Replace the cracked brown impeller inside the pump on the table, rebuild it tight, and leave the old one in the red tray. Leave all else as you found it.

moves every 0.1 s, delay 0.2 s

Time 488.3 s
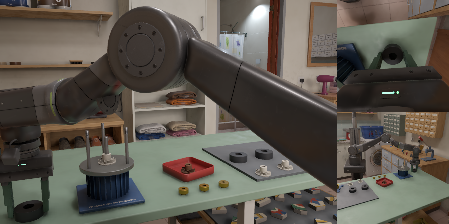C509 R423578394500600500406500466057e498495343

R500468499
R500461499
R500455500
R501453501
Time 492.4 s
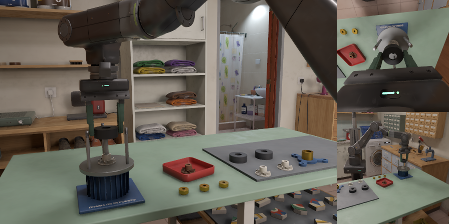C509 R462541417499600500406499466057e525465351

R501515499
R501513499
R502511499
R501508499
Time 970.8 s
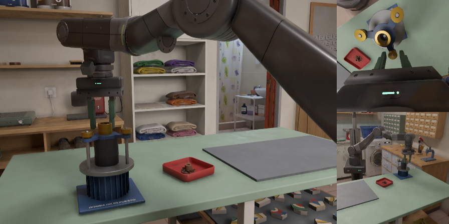C509 R457539429500600500401500488038e519477359

R501499499500473500500
R501498498500473500500
R501499499500473500500
R501499499500473500500
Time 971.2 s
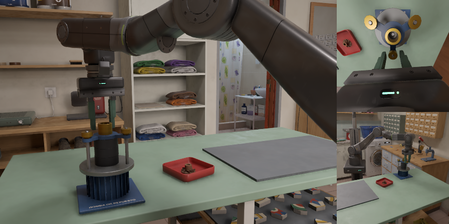C509 R457539429500600500414500449038e519477359

R501499499500473500500
R501499498501473500500
R501499498501473500500
R501498499500473500500
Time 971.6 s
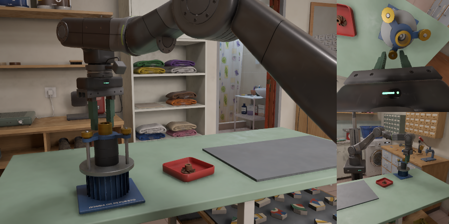C509 R457539429500600500443500418038e519477359

R501498500500473500500
R502499499500473500500
R502499498500480500500
R501499499500491500500
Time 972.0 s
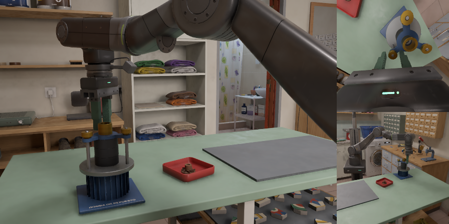C509 R457539429500600500482500402038e519477359

hold
hold
hold
hold
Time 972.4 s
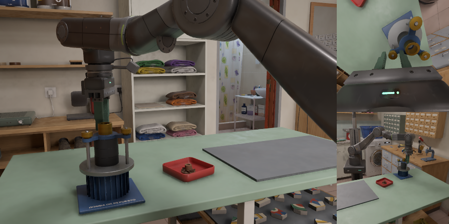C509 R457539429500600500495500400038e519477359

hold
hold
R501499499500500501496
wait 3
R501498499500500500496
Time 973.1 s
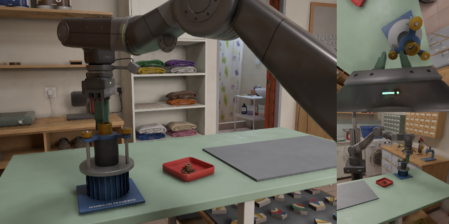C509 R457539429499600500495500400036e519477359

hold
R501499499500500500496
hold
R501499499500500500496
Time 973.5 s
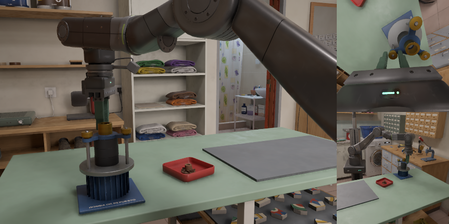C509 R457538429500600500495499400026e519477359

hold
R501499499501500500496
hold
hold
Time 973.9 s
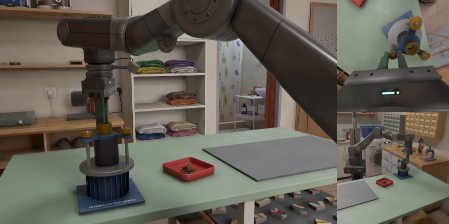C509 R457539429500600500495500400024e519477359

R501499499500500500500
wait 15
R501499499500505500500
R501499499500513500500
R501499499500519500500
R501499499500521500500
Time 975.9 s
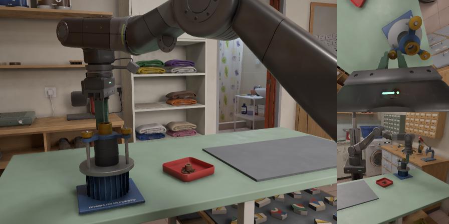C509 R457539429500600500489500401024e519477359

R501499499500521500500
R501499499500521500500
R501499499500516500500
R501499499500507500500
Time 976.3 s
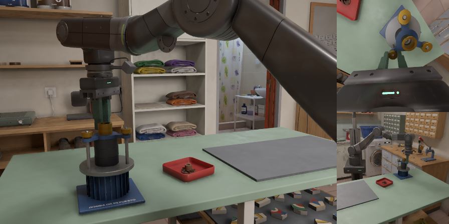C509 R457539429500600500458500409024e519477359

hold
hold
R501499499500500500515
R501499499500500500514
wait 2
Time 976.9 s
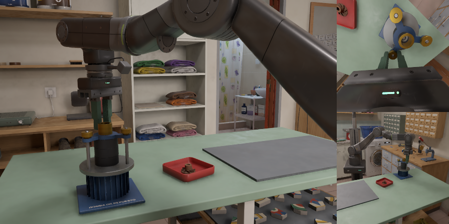C509 R457539429500600500449500414024e519477359

hold
hold
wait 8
R501494499
R501489499
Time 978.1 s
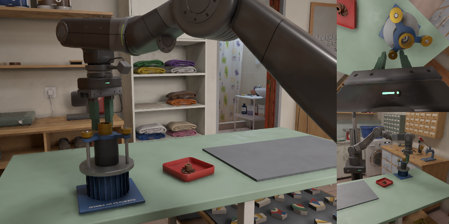C509 R457539429500600500449500414038e519477359

R502484499
R503481497
R510483491500499500500
R518487485500498501500
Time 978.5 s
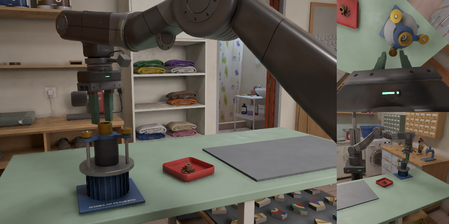C509 R458533429500600500449500414038e519477359

R523493481500498501500
R524498480500498500504
R523500479499497499500
R522500480
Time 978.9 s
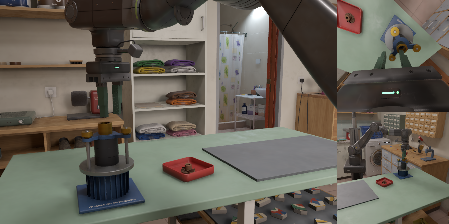C509 R467530422499600500451500413038e528463352

R518506484500499500500
R513513489500499500497
R507516494
R503515498
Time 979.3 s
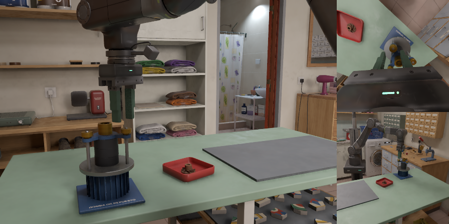C509 R474533415500600500454499411042e534456347

R501511499500500500507
R501507499500500500514
hold
hold
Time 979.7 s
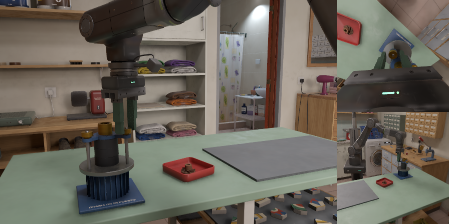C509 R475538415500600499454499411039e534456347

R501499499500500500496
R501499499500500500496
hold
hold
R501499500501500501496
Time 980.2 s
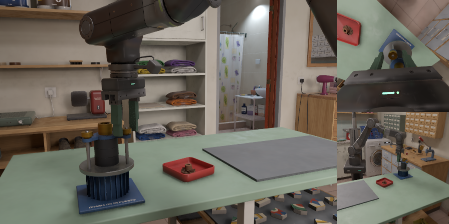C509 R475539415500600499454499411052e534457347

hold
R501499499500500500496
hold
hold
